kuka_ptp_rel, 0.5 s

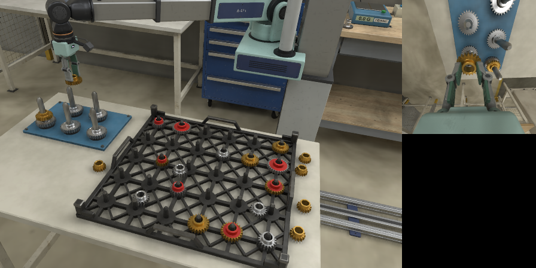R joints -43 95 197 199 0 -95 43, 677 579 185, 0 0 -100, 0 100 0, 31. Torso joints 655. Base. Camera -51 1482 736, 20 -77 -60, -96 -28 4

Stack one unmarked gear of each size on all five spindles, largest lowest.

PTP_REL {A1 0.51, A2 -2.13, A3 3.1, A4 3.1, A5 0.01, A6 2.12, A7 -0.51}
GRIP(16.0)
